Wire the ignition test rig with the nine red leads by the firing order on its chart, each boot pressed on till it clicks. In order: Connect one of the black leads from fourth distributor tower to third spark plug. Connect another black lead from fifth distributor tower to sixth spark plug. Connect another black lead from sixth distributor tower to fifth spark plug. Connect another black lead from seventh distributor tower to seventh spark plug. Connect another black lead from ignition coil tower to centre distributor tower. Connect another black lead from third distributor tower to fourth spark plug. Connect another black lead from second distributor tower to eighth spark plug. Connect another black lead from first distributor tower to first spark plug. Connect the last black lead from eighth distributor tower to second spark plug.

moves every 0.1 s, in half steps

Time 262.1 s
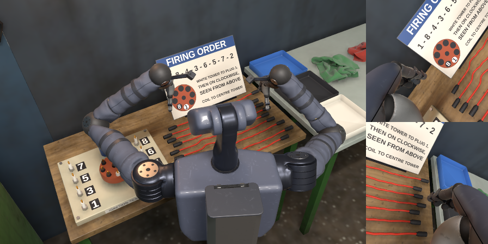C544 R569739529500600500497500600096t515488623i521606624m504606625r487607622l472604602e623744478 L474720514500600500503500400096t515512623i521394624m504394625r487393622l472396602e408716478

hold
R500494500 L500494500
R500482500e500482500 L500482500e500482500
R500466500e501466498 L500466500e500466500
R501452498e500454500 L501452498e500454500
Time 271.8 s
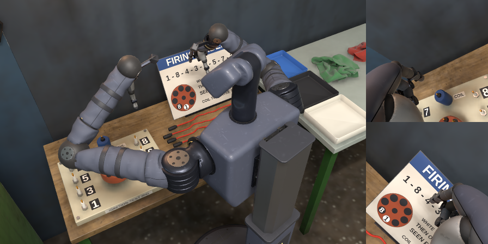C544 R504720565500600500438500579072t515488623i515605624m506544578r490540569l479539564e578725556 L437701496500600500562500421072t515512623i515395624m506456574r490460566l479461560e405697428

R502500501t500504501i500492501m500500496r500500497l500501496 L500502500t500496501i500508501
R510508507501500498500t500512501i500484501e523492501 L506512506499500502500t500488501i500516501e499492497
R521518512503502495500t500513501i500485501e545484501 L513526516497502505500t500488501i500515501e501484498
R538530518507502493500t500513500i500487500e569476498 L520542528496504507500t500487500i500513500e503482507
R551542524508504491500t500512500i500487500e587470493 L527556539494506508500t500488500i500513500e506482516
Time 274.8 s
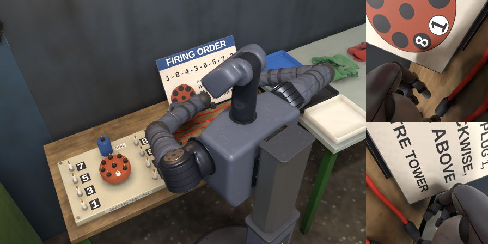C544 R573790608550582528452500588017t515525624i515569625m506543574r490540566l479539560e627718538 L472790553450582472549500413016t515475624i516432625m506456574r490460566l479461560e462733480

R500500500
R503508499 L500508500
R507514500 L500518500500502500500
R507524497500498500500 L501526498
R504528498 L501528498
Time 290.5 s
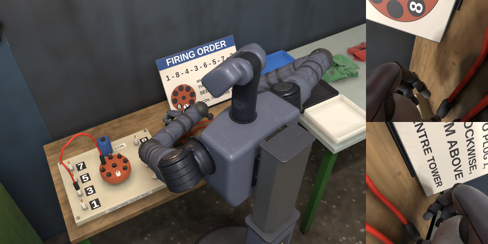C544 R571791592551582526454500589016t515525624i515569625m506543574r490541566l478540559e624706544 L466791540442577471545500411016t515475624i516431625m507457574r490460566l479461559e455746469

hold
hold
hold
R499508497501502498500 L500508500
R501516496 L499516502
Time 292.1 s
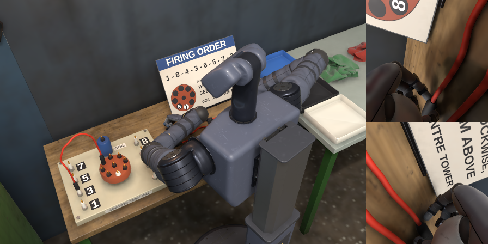C544 R570797592552582526456500590015t515526624i515568625m507543574r490541566l478540559e620708546 L466797541442577472544500410005t516467622i516439624m507457572r490460563l479461557e457748468

Ri500495500 Lt504468485i505531484m500500497r500500497l500500498
Rt500504500i500495500 Lt504472487i505528486m500500497l500500498
R503500499i501494500 Lt502478491i503522491m500500497r500500497l501499498
Rt501504500i501494500 Lt501486495i502515495m500500497l501499498
Rt501500500i500498499 Lt501487496m500500497r500499497l500499498
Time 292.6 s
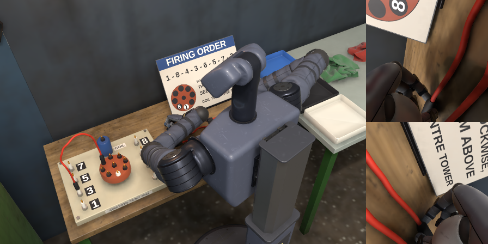C544 R571797592551582526456500590006t515531625i515562626m506544574r490541566l478540559e621708546 L466797541442577472544500410003t515466622i516439624m507456567r491460559l479460554e457748468

Rt502518494i503481493m500500498r500500499l501500499 L500500500m500500497l500500498
R498494499498500503500t504534485i507467483m500500497r500500497l501500497 L500492500502500497500
R494480501497500508500t504535483i507467482m500500497 L498476499503498492500t502483494i503517494m500499498r499499498l500499499e481490499
R486460503493500514500t503526489i505475488m500500497r500500497l501500497 L490454493507496486500e457474500
R474440502488498521500t502519493i503481492m500500497r500500497 L483432486512494479500e440470489
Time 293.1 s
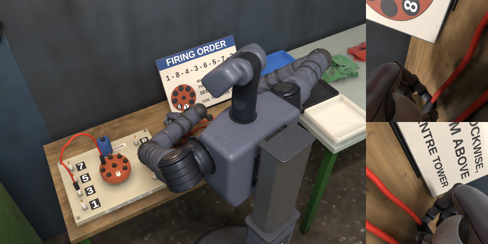C544 R569793592547585523456500590003t515533624i516559625m507544571r490540562l479540556e624706544 L466792540447581474545500411004t515467623i516439624m507456563r490458556l479459551e452745468

R460424500488496526500m500500497l500500498 L474414478514492476500t502480493i503519493r500498499l500499499e434476476
R447416496486496529500m500500497r500500497l500500498 L467402471514488471500t503476491i504523491e436482470
R440416493485496531500 L463398466515484469500t503472488i505527487e441484466
R433418492485496531500m500500497r500501497l500501498 L462396463517482471500t504469486i506531484e446482466
R426426489483494529500 L460406459519482472500t505466482i507535480e441470463
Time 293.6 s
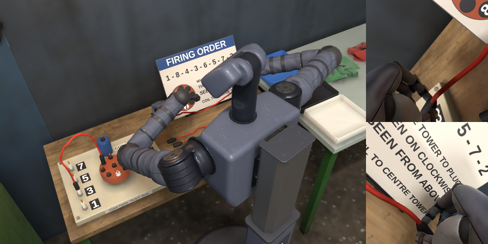C544 R554772591522597512452500588004t515533624i516560625m507544566r491541558l479540553e629700539 L458767533473595483555501417003t515465623i516439624m507456563r490457555l478458551e435740459

R418436482483494529500m500500497l500501498 L457422457519480472500t506462479i508538477e442476457
R411444479484494528500r499501499 L452438454519480474500
R403450479485492526500 L450452452519478474500i508538477
R403458479483492525500m500501499r499501499l500501499 L451466451520476477500
R403470476483490525500 L453480447519476479500
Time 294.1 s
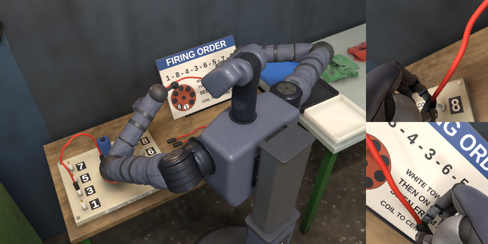C544 R529757585496600497447500585004t515533624i516560625m507544563r490542557l478541551e622699545 L446751521498600499571501429002t515465623i516439624m507456563r490457555l478458550e423739444

R403480469486490524500r500501499e453494534 L453490447520476480500
R400488463485490523500 L453500447522476481500t505466482i507536479
R399492457486490522500 L456508447523474484500t504473487i506530485m500499499
R401494451486490522500 L458512444523472484500t503480492i504523490m500499498r500499499l500499499
R406498450485490519500 L458518444523472487500t503485495i503518493e497518400
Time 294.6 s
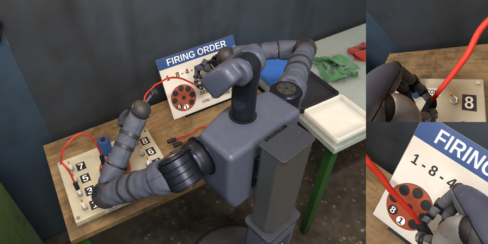C544 R501754573477595482439500579004t515533624i516560625m507545563r490543556l478542551e607699554 L435751507513597522586500449003t515465623i516439624m507455562r490456555l478458550e419746421

R409500452485490519500 L458524448522472488500e501514397
R416502454486490517500 L459528454521472490500m499500501r500501500l500501501e508512405
R424502452486490517500t503522492i504478491 L461526457523470491500
R434504447487492516500t503519493i504480492e459512511 L459522463522468493500
R445506442487492516500e460512510 L455520470519468496500e526518443
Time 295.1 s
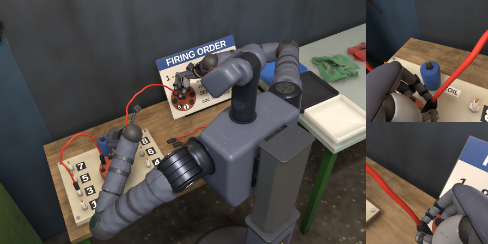C544 R478754559465587467432500573004t515533624i516560625m507545563r490543556l478542551e593703559 L423758495512588545597500474004t515466623i517439625m506455562r490457555l478458551e422749396

R455504441487492513500 L457520478521468497500e530524458
R464500442487492513500 L462520485521468497500t502480493i502519492r499500501l501500500e531524468
R468494440488492514500 L468520486520466499500t502481493i502518493e528522476
R472494434487492513500 L478520483522466500500t502483494i502517494e533524476
R469498434488492511500 L485516483521466502500t503483494
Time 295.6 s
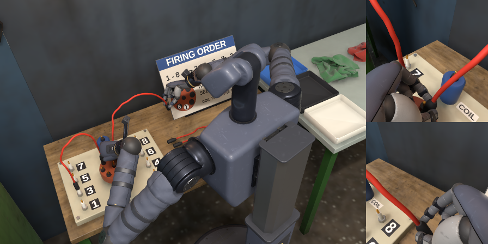C544 R467753542458578454426500567004t515533624i518560626m507545563r490543556l478542551e586707559 L413763491497577564600500505004t515466623i516439625m506455562r489457556l478458551e430755387

R463504437488494511500 L490506486515466503500
R457512442489494509500 L493498493511464502500t503481493i504520492
R455516449489494509500 L496494499508462503500t503476490i504524489
R453516452490496508500 L498492503508462503500t504472488i505528487
R454518453492496509500 L498488506507462504500t505469485i502531483
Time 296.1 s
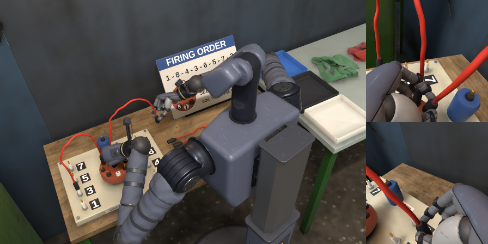C544 R456756526454569443422500563004t515533624i518560626m507545563r490543556l478542551e574717559 L410762489473569567593500538003t513465623i521440625m506455562r489457556l478458551e439765395

R454520453492496509500e456534490 L498488506505462503500t508471486i501530484
R454524450491496506500e451536487 L497488508505462503500t510469485e532524574
R456526451491496506500t504520493 L497494508503462502500t510466482i506534481e547528574
R459526456493496507500 L497498508503464502500t510462479i508537478e553526569
R465526462494498506500 L498500506502468504500e550520559
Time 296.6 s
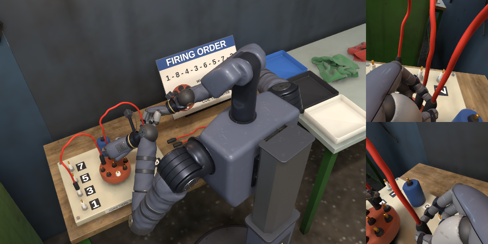C544 R443762513453561436420500560004t516533624i518560626m507545563r490543556l478542551e562727555 L408759491449565556574500568003t515465623i516440624m506455562r489457556l478458551e449772414

R471526468495498504500 L499502504501474503500e547516548
R478526478496498502500 L499506504502482501500t505465481i507535480e542512535
R486524488498500503500 L501512503502488501500t503472487i506529486m500500499r500499499e534510520
R492518494499500502500 L502512501499492502500t501479492i504522491r500499498l500499499e522506510
R497508498 Lt501484494i503517493r500499499
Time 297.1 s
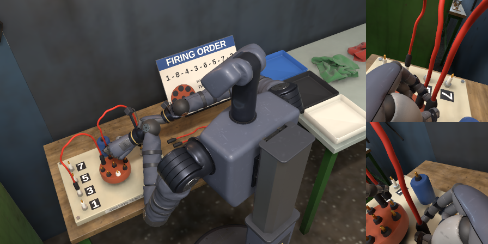C544 R438768508452557434419500559004t517533624i518560626m507545563r490543556l478542551e557734551 L408761491440564547562500579004t517465623i517439625m506455561r490456555l478458550e459775422

L500500500t500484494
Lm500500501l500501501
hold
hold
hold
R502500501
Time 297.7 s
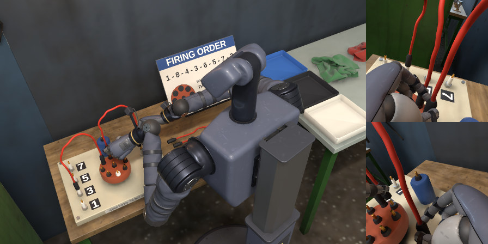C544 R438769508452558434419500559004t517533624i518560626m507545563r490543556l478542551e557734550 L408761491439564547562501579004t516466623i516439624m506455562r490456555l477458551e459775422

hold
hold
hold
R503502502508500496500 L501506498497500501500
R505506503516500491500t504520493 L501510498493500500500
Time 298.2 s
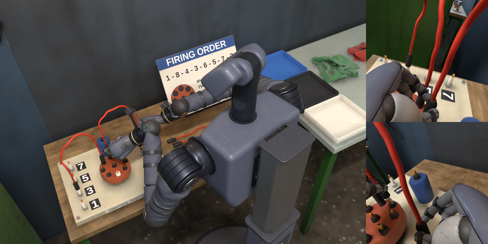C544 R438769508453561436419499559004t517533624i518560626m507545563r490543556l478542551e557734551 L408762491439565546562502579004t516466623i516439624m506455562r490456555l477458551e459775422

R504510501512500493500 L500514500
R501512498 L502516501
R501516498 L502518501
R501520496 L502518501
R502526497t502522492i502478491 L501522503
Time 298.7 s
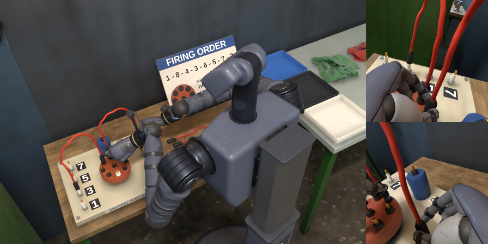C544 R439773508454564438419498559004t519533624i519560626m507545563r490543556l478542551e556735550 L408766491439565545561503579004t517466623i516439624m506455562r490456555l477458551e460776421

R502534497t502526489i503474488 L499528504t501480492i504523490r500501501l501500500
R501530498t503530486i499469483 L498530503t501476490i505527488
R500532500t503534484i499465480 L498532503t501472487i506530485
R502534497t505536481i507462478 L498530503t501468484i506534482
R502526497t503538479i509459475 L498530503t502464481i507536480
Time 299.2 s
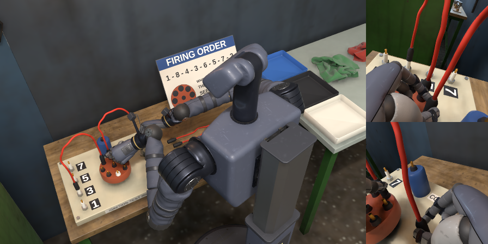C544 R439776508453563438419497559002t520536623i516561625m507545563r490543556l478542551e556737549 L408769491438564546561503579003t519465623i517439624m506455562r490457556l478458551e461776419

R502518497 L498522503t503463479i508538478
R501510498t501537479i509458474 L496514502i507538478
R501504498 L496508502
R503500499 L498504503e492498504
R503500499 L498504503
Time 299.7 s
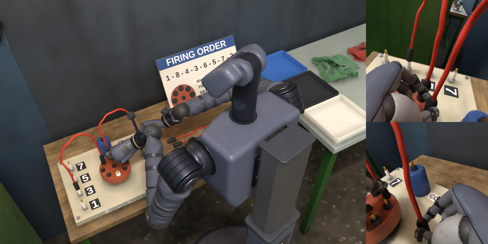C544 R439775508454564439419498559002t519537623i515563625m507545563r490543556l478542551e557737549 L408768491439565545562503579003t518464623i516439624m506455562r490457556l478458551e461776420

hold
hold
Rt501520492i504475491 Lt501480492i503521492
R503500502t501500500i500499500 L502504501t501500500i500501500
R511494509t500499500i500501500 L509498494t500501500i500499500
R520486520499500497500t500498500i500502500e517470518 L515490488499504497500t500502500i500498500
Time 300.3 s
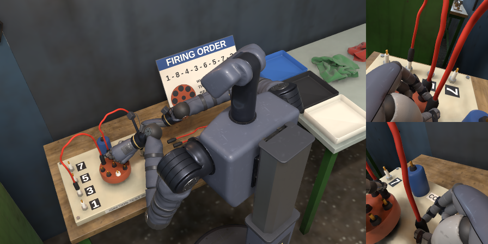C544 R440775509455564438419499559004t519536623i515565626m507545563r490543556l478542551e557736550 L409768491440566545562503578006t518467623i515437625m506455562r490457556l478458551e461776420

R538476537502502497500t500497499i500502499 L521484483498512496500t500503500i501497500
R553472547505504496500t499491500i500506499m500500502r500499502l500499501 L520488480496522495500t499507500i500495500m500500502r500501502l500501501
R560478547509506494500t498491501i500504500m500501504r500497503l501497503 L510498481494530491500t498507501i499497500m500503504r500500504l501503503e512508457
R562482544510506492500t497493501i500502500m500498508r500498506l500499504 L501506484492534490500t498505501i499498500m500502507r500501504l500501504e514506454
R563488539510506492500m499498508r500499504l500499503 L499512490492536490500m500502508r500503504l501501503e496500452
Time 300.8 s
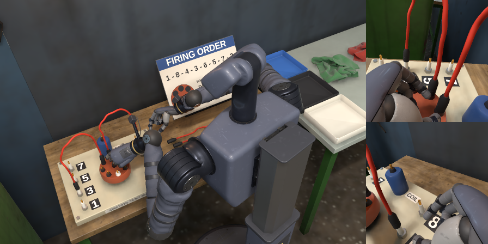C544 R455769521455571445422499563016t516526624i515569625m507544569r490540561l478540554e571727556 L413767487457572554579502561015t516474624i515432625m506457568r490458560l478460554e462777410

R562494536511506491500m499498505l501499505 L496512495491536492500i500499501m500500505r500502504l501500505
R561496535509508489500m500500502r500500502 L495512497488534492500t499501500m500499504r500502503
R561496535511508488500m500501502r500500502l501500504e552468505 L495510497486534493500m500500502r500500502l500500504
R562496536513508487500r500500502l500500502e550464504 L498504496484534492500m500500502r500500502l500500502
R564498538514508486500r500500502 L499496497484534492500m500499502
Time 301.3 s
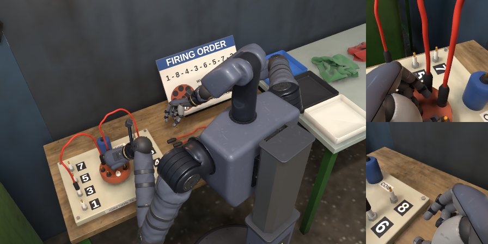C544 R472768532459581457427499569017t516525624i515569625m506544574r490540564l479539559e586719557 L413770486481582555595501532016t515475624i515431626m506457573r490460565l478461559e455775400

R568500538515508484500r500500502 L504490498481534492500m500499501r500500502
R573500539515508484500r500500502 L507486500479532496500
R573498541517510482500 L512484503478530497500
R572500543519510479500 L518480505475528498500e455478521
R569502541519510479500 L522480507474528500500
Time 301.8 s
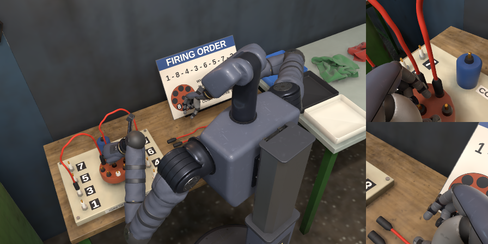C544 R492768544470592475434499575017t516525624i515569625m506544574r490540566l479539560e600712555 L417766486498592539600501503016t515475624i515431626m506457574r490460566l479461560e445770401

R567504537517510478500 L525482509474528500500
R568506535517508478500 L532486509474530500500
R568504535517508478500e531478489 L537492510474528502500
R563504532516508479500 L542496513478528504500e457470525
R559504527514506483500 L542500516481526504500e415430509
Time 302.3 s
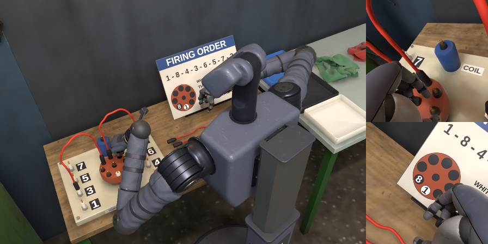C544 R511770554487599491440500580017t516525624i515569625m506544574r490540566l479539560e610707552 L427763488503599517597501476016t515475624i515431626m506457574r490460566l479461560e435764410

R559504527512506482500 L545502515483524503500e401406511
R563502532514506478500 L553502514482526505500e411400530
R569500534515506477500 L563502518479530506500e430404552
R572498536515508477500 L568502521478532507500e449412569
R575500535515508477500 L572508526480532508500e472426582
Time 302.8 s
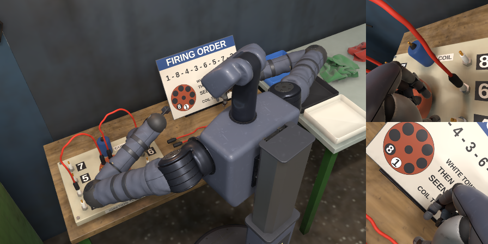C544 R530770563507600505445500584017t516525624i515569625m506544574r490540566l479539560e618704547 L443764492497600498587501451016t515475624i515431626m506457574r490460566l479461560e414739421

R575504535515508477500 L569514534482530509500e492442591
R575510535515506477500 L564518545481530511500e511458599
R573518534514506476500 L562522555481530514500e529476601
R572526533513506477500 L560528561480528516500e540484599
R572528533512506479500 L554536567481528518500
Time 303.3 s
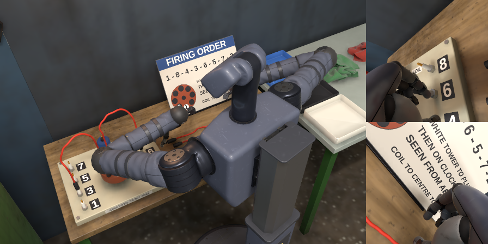C544 R551774573529594517450500587017t516525624i515569625m506544574r490540566l479539560e626703542 L459771506481596481570500429016t515475624i515431626m506457574r490460566l479461560e419729447

R571530530512506479500 L548542573482528519500
R567532530510506481500 L544544575484528521500
R567536530510504481500 L538546576486526522500
R564538526509504482500 L533546573487524520500
R557538523510504485500 L529546565490520519500
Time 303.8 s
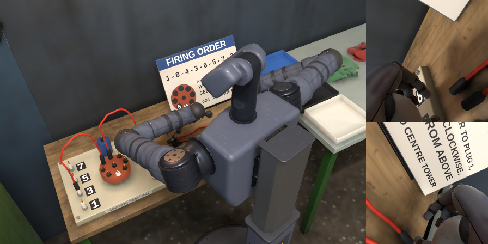C544 R570783581546586523454500589017t516525624i515569625m506544574r490540566l479539560e630703538 L469783525457587474552500414016t515475624i515431626m506457574r490460566l479461560e436729467

R544538520508504488500 L521542555492518516500e553500540
R532534514504502491500 L514538540495514511500
R517528507502500494500 L507530526498508506500
R506518502502500497500 L504522512e514520500
R503508499 L501510503
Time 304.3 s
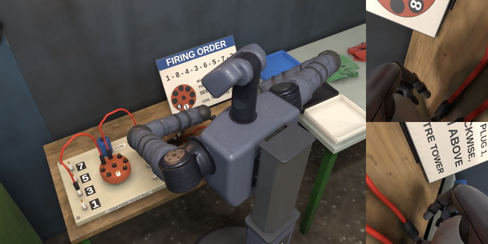C544 R576791584551582526455500590017t516525624i515569625m506544574r490540566l479539560e629705539 L471791533449582474544500410016t515475624i515431626m506457574r490460566l479461560e446731474

hold
L502500501
L502500501500502500500
hold
hold
L498500499
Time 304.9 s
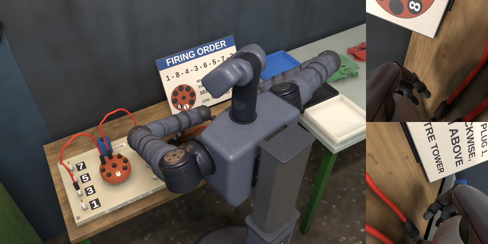C544 R576791584551582526455500590017t516525624i515569625m506544574r490540566l479539560e629706539 L471791534448582475544500410016t515475624i515431626m506457574r490460566l479461560e446732474

hold
L498500499
hold
hold
R497508501 L498508499500498500500
R497516501 L497516498e506520492
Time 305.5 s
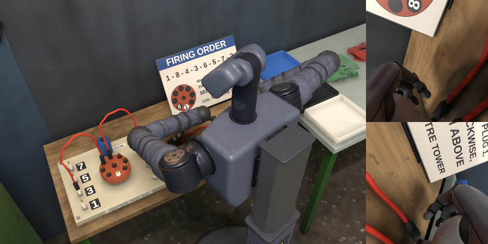C544 R576792584551582526455500589017t516525624i515569625m506544574r490540566l479539560e629706539 L471792533448582475544500410016t515475624i515431626m506457574r490460566l479461560e446732473

R498524499500502500500 L498524499500498500500e511532488
R501526498 L497526501e511538483
R499522497 L499522502e511530488
R498514499 L498514499e505520489
R500506500 Le502510494
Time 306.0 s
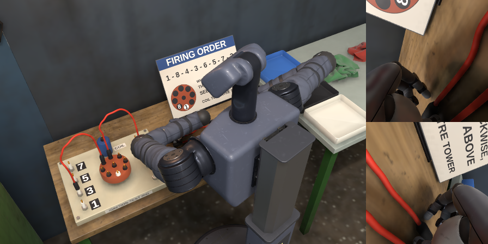C544 R576797584552582525456500590017t515525624i515569625m506544574r490540566l479539560e626708541 L471797533449582474545500411016t515475624i515431626m506457574r490460566l479461560e448740470

hold
Rt500500501
Li500500499
Rt500502500i500496500 Lt500497500i500506499
Rt500505500 Li500506500
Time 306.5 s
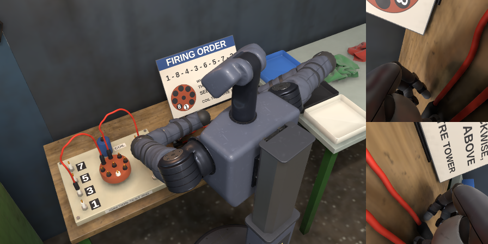C544 R576797584552582525456500590015t515526624i515568625m506544574r490540566l479539560e626708541 L471797533449582474545500411014t515474624i515434625m506457574r490460566l479461560e448740470

R500502500t500505500i500495500 L500502500t500496500i500504500e502510494
Rt500504500i500495500 Lt500496500i500505500e503512492
Rt500504500i500495500 Li501506500
R501502498t501504500i501494500 Lt501497500
Rt501505500i501494500 Lt500497500i501507499
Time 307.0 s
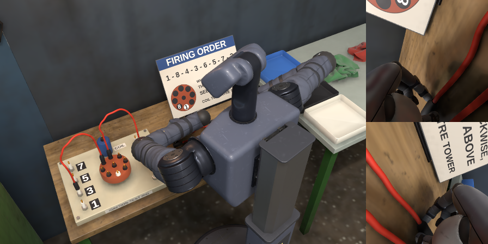C544 R576797584552582526456500590006t515532625i515563626m506544574r490540566l479539560e626708541 L471797533449582475545500411007t515469624i515438626m506457574r490460566l479461560e449741469

Rt501500500i501495500 Lt500497500i501508499
R501500498t502517494i503481493m500500499r500500498l500501499 L501500498t501500500i500504499
R498490499497500505500t504533484i507466482m500500497r500500497l501500497 L498488499502500494500t502484495i503519493m500500498r500499498l500500499
R492474497495500511500t506543475i509459473r500500497l501500497 L493470500505500489500t504467486i507533483m500500497r500500497l501500497
R483454493492500516500t505537481i508466480m500500497r500500497l501501497 L482446498507502486500t504465483i507533482m500500497r500500497
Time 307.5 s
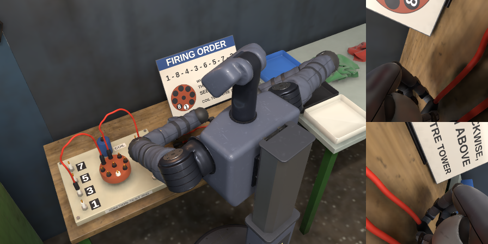C544 R575794583547585523456500590003t515534624i516560625m506544571r490540563l479539557e628706540 L470793533453585477545500411004t515468624i516442625m506456572r490460564l479461558e446741468

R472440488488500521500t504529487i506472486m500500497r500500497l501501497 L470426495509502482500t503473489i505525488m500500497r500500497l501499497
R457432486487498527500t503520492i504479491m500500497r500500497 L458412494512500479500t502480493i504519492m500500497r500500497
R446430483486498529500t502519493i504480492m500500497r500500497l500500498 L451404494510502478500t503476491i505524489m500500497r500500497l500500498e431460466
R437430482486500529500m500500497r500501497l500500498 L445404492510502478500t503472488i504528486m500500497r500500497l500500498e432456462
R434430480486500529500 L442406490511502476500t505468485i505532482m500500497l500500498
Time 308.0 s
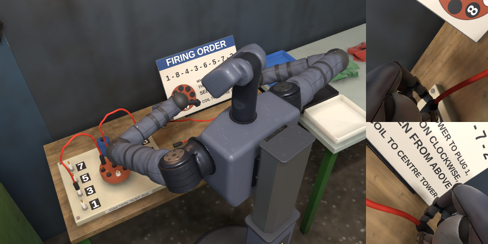C544 R560776579524596512456500590003t513534624i518560626m506544567r490540558l479540553e634701534 L458769532471595487543501410004t514467624i516441626m506456567r490460559l479460554e429732459

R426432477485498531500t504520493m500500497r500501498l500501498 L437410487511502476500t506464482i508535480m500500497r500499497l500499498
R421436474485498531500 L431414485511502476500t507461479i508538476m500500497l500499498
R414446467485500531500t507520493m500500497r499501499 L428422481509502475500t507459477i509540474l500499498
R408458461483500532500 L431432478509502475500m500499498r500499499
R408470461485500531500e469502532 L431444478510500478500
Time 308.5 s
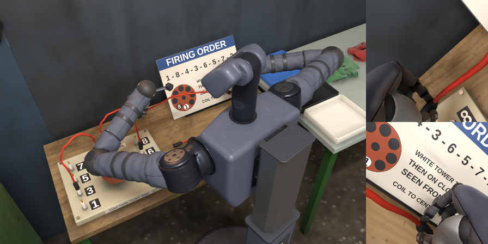C544 R536761569495600498455500589004t514534624i518560626m506544563r490541557l479541551e631701538 L440748527493600497541500409003t514466623i516441625m507455563r490459557l478459551e415725442

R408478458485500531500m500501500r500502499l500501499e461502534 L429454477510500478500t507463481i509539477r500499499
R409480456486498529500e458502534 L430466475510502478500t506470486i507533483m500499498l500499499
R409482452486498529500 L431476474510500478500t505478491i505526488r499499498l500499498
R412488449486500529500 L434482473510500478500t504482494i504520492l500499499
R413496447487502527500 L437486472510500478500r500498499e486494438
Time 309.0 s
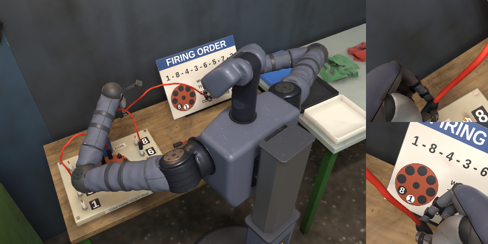C544 R510757556469594484455500589004t515534624i518560626m506545563r490543556l478542550e619702547 L423740521514599506541500409005t515467624i518441626m507454561r490458555l478457550e408723425

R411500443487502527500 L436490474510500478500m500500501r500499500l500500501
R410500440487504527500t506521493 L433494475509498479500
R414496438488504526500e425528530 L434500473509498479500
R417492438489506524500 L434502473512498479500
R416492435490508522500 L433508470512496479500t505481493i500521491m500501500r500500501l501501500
